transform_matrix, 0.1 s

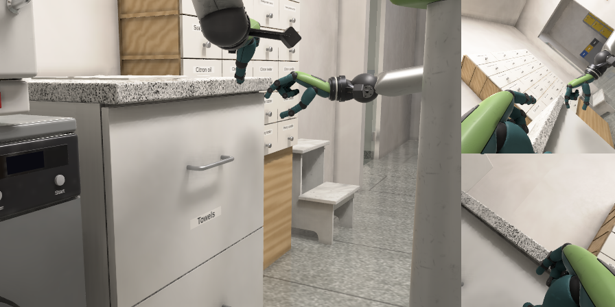R 485 4 834, 52 59 -62, 40 47 78, 29, tips 15 16 124, 15 78 125, 6 44 75, -10 41 66, -22 39 60. L 319 237 929, 59 -43 -69, -39 60 -70, 50, tips 13 -14 124, 22 -113 121, 7 -44 69, -9 -41 61, -22 -40 55. Camera -442 842 923, 79 -59 -17, -60 -80 0
right matrix: -0.754 0.398 0.523 0.485 0.657 0.475 0.585 0.004 -0.015 0.785 -0.619 0.834; gripper: 0.029; thumb: 0.015 0.016 0.124; index: 0.015 0.078 0.125; middle: 0.006 0.044 0.075; ring: -0.010 0.041 0.066; little: -0.022 0.039 0.060
left matrix: -0.709 -0.391 0.586 0.319 -0.681 0.596 -0.426 0.237 -0.183 -0.701 -0.689 0.929; gripper: 0.050; thumb: 0.013 -0.014 0.124; index: 0.022 -0.113 0.121; middle: 0.007 -0.044 0.069; ring: -0.009 -0.041 0.061; little: -0.022 -0.040 0.055

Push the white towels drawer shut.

done
